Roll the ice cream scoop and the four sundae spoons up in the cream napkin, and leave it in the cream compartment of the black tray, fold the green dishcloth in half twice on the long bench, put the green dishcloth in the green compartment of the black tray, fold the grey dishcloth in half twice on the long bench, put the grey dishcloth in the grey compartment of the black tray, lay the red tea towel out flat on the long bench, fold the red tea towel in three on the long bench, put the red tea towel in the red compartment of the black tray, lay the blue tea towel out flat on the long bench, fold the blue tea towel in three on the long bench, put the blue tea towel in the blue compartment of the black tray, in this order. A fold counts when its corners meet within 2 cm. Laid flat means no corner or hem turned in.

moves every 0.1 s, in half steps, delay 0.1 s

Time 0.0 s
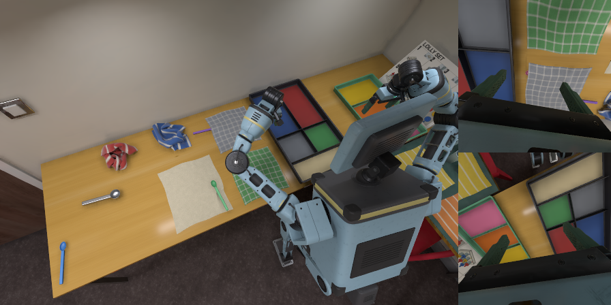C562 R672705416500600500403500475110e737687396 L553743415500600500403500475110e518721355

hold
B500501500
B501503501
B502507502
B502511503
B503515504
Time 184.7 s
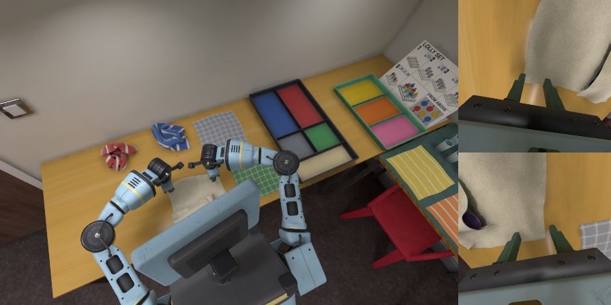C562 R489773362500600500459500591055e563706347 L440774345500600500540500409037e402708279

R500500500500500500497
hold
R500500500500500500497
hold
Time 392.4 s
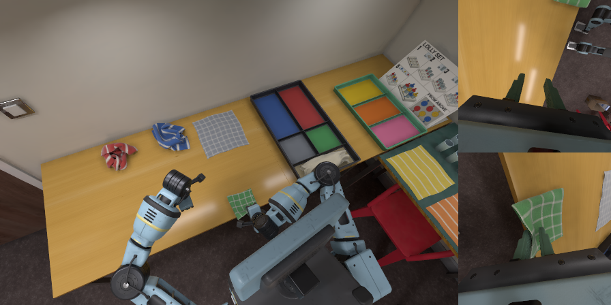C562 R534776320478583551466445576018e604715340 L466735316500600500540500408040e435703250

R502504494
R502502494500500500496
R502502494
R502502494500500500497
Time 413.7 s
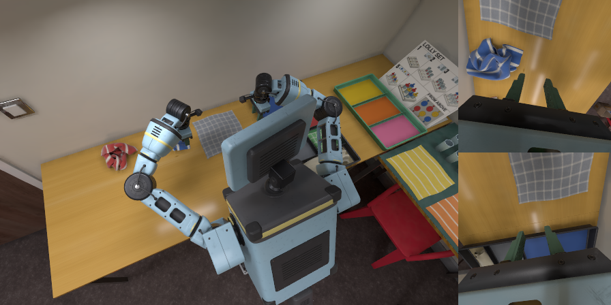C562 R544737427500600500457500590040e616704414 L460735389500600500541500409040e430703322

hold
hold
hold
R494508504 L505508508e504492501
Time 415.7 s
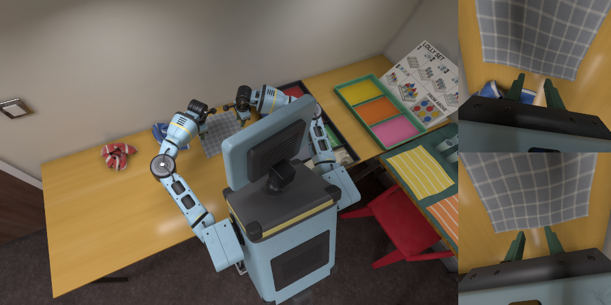C562 R525768437501600500460500592040e599715415 L474767415499600499540500408040e445714344

R489552502 L506554513
R491544501500502500500 L507544509501502498500
R495530502 L504530506
R497516501 L501516503
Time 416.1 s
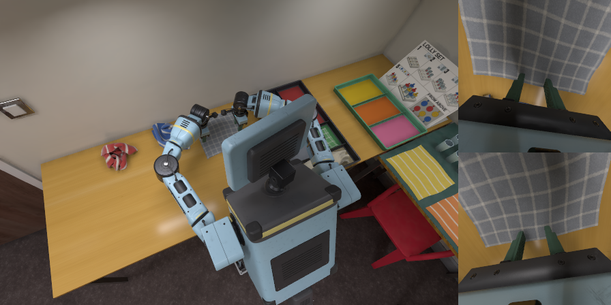C562 R523778438500600500462500592040e597721416 L475778418500600500539500408040e446720346

hold
L500500500
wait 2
R500502500 L500502500
R500504500 L500506500
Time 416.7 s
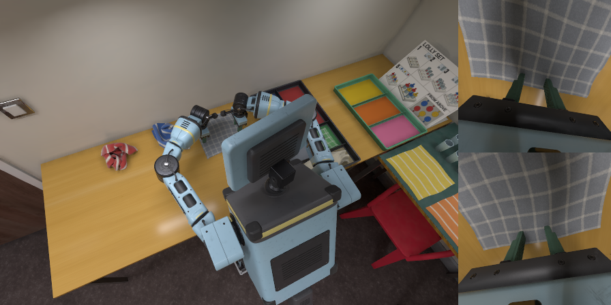C562 R523779438500600500462500592040e597722416 L475779418500600500539500408040e447722346

R500508500 L500508500
R500508500500500500493 L500506500500500500493
L500506500
L500508500
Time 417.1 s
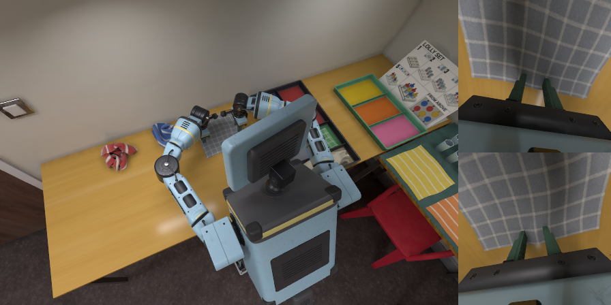C562 R523780438500600500462500592033e597722416 L475780418500600500539500408033e447722346

R499510502
R499508502500500500493 L500508500500500500494
hold
L499508502500500500497
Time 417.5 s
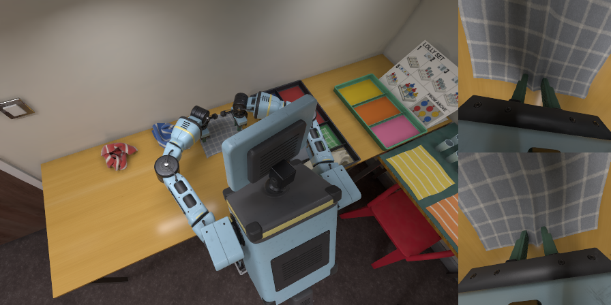C562 R523780438500600500462500592026e597722415 L475780418500600500539500408027e447722346

hold
R502508501500500500494 L499508502500500500496
hold
R499508502500500500497 L500508500500500500497
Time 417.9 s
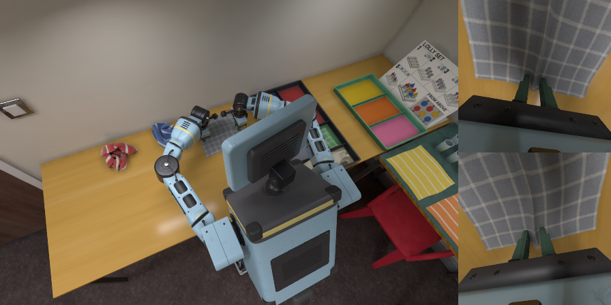C562 R523780438500600500462500592020e597722416 L475780418500600500539500408021e447722346

hold
R500508500500500500496 L499508502498500499496
hold
R501508503500500500497 L499508502500500500497
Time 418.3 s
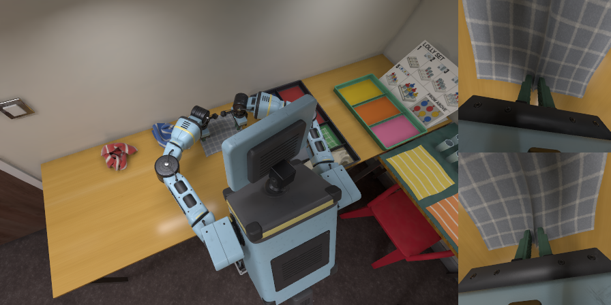C562 R523780438500600500462500592014e597722416 L475780418500600500539500408014e447722347

hold
R499508502500500500497 L498508499500500500497
hold
R499508502500500500497 L500508500500500500497
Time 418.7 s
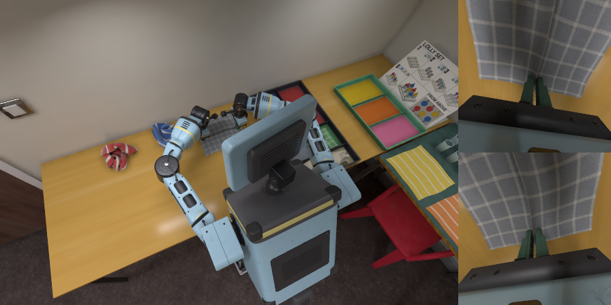C562 R523780438500600500462500592007e597722416 L475780418500600500539500408007e447722346

hold
L500508500498500499497
hold
R500508500500500500497
